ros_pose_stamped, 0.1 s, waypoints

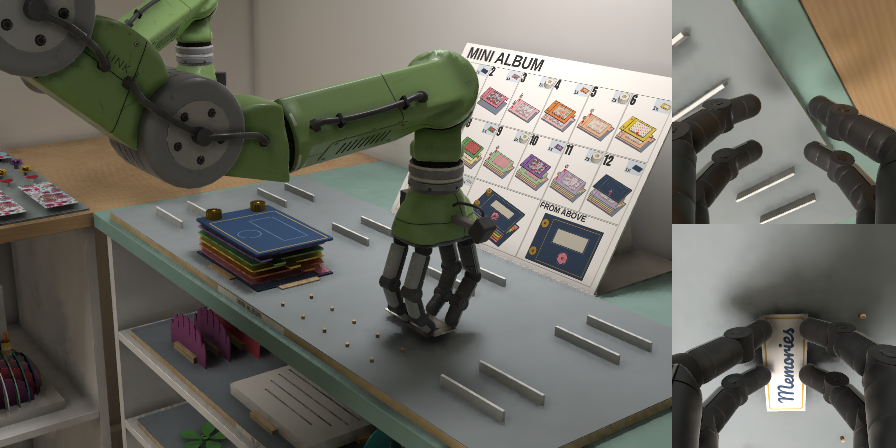R 442 -199 836, 0 -1 -100, -100 1 0, 17, tips 19 -15 147, 18 18 147, -18 18 146, -18 -18 147. L 475 419 887, 0 0 -100, 57 82 0, 31, tips 18 23 147, 18 -23 146, -18 -23 146, -18 23 146. Base. Camera -225 -936 1277, 55 77 -32, 81 -58 1
right_pose: {position: {x: 0.4418, y: -0.1991, z: 0.8363}, orientation: {x: 0.703, y: -0.711, z: 0.003, w: 0.002}}
right_gripper: {position: 0.0171}
right_thumb: {thumb_x: 0.0185, thumb_y: -0.0148, thumb_z: 0.1468}
right_index: {index_x: 0.0184, index_y: 0.0184, index_z: 0.1471}
right_middle: {middle_x: -0.0184, middle_y: 0.0185, middle_z: 0.1464}
right_ring: {ring_x: -0.0184, ring_y: -0.0178, ring_z: 0.1466}
left_pose: {position: {x: 0.4751, y: 0.4192, z: 0.8871}, orientation: {x: -0.298, y: -0.955, z: 0.000, w: 0.001}}
left_gripper: {position: 0.0309}
left_thumb: {thumb_x: 0.0183, thumb_y: 0.0234, thumb_z: 0.1466}
left_index: {index_x: 0.0184, index_y: -0.0235, index_z: 0.1463}
left_middle: {middle_x: -0.0184, middle_y: -0.0234, middle_z: 0.1463}
left_ring: {ring_x: -0.0184, ring_y: 0.0232, ring_z: 0.1462}
base: {forward: 0.0000, left: 0.0000, turn_left: 0.000}

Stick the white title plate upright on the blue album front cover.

right_pose: {position: {x: 0.4423, y: -0.1937, z: 0.8408}, orientation: {x: 0.696, y: -0.704, z: 0.102, w: 0.102}}
right_gripper: {position: 0.0028}
right_thumb: {thumb_x: 0.0185, thumb_y: 0.0016, thumb_z: 0.1392}
right_index: {index_x: 0.0184, index_y: -0.0082, index_z: 0.1354}
right_middle: {middle_x: -0.0184, middle_y: -0.0069, middle_z: 0.1353}
right_ring: {ring_x: -0.0184, ring_y: 0.0074, ring_z: 0.1355}
left_pose: {position: {x: 0.4755, y: 0.4192, z: 0.8870}, orientation: {x: -0.298, y: -0.955, z: 0.000, w: 0.001}}
left_gripper: {position: 0.0311}
left_index: {index_x: 0.0184, index_y: -0.0241, index_z: 0.1457}
left_middle: {middle_x: -0.0184, middle_y: -0.0235, middle_z: 0.1462}
left_ring: {ring_x: -0.0184, ring_y: 0.0233, ring_z: 0.1462}
base: {forward: 0.0000, left: 0.0001, turn_left: 0.000}
